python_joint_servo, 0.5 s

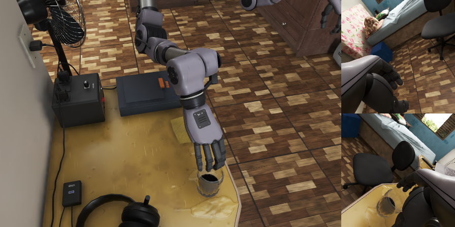R joints 42 34 68 23 -76 7, 628 -576 138, 1 1 -100, 94 -34 1, 96, tips 15 -10 123, 26 103 125, 5 105 125, -16 102 122, -39 99 105. L joints 39 -3 93 7 -96 -12, 632 224 152, 0 0 -100, -96 28 0, 32, tips 15 -23 125, 23 -70 125, 5 -70 125, -13 -70 121, -33 -70 110. Torso joints 361. Base. Camera 838 -940 733, -46 49 -74, 73 68 0
right.servo_j([0.736, 0.595, 1.186, 0.407, -1.323, 0.114])
right.gripper.move(0.096)
right.move_thumb(0.015, -0.010, 0.123)
right.move_index(0.026, 0.103, 0.125)
right.move_middle(0.005, 0.105, 0.125)
right.move_ring(-0.016, 0.102, 0.122)
right.move_little(-0.039, 0.099, 0.105)
left.servo_j([0.674, -0.050, 1.622, 0.116, -1.668, -0.217])
left.gripper.move(0.032)
left.move_thumb(0.015, -0.023, 0.125)
left.move_index(0.023, -0.070, 0.125)
left.move_middle(0.005, -0.070, 0.125)
left.move_ring(-0.013, -0.070, 0.121)
left.move_little(-0.033, -0.070, 0.110)
torso.move(0.361)
base.move(0.000, 0.000, 0.000)

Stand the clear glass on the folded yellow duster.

right.servo_j([0.990, 0.506, 0.769, 0.207, -1.166, 0.111])
right.move_thumb(0.016, -0.012, 0.123)
right.move_index(0.026, 0.106, 0.124)
right.move_middle(0.005, 0.107, 0.125)
right.move_ring(-0.016, 0.105, 0.122)
right.move_little(-0.039, 0.102, 0.103)
left.servo_j([0.674, -0.049, 1.623, 0.118, -1.670, -0.216])
left.gripper.move(0.031)
left.move_index(0.022, -0.070, 0.125)
